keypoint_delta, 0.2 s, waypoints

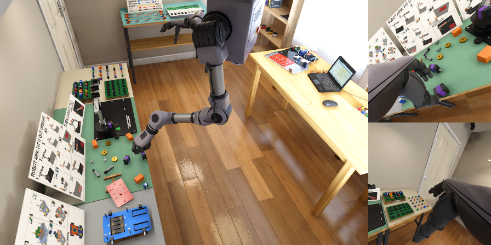R -96 700 1530, -50 86 -6, -72 -38 58, 96, tips 15 -12 123, 26 105 124, 5 106 125, -16 106 122, -40 102 103. L -224 1047 896, 0 100 0, 89 0 46, 46, tips 15 -17 124, 23 -77 125, 5 -77 125, -11 -40 66, -27 -38 59. Base. Camera 1947, 0 69 73, 100 0 0

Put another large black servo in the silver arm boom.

R500500500 L497523504496500498504500502t500500500i500500500m500500500r500500499l500500500 B500500500
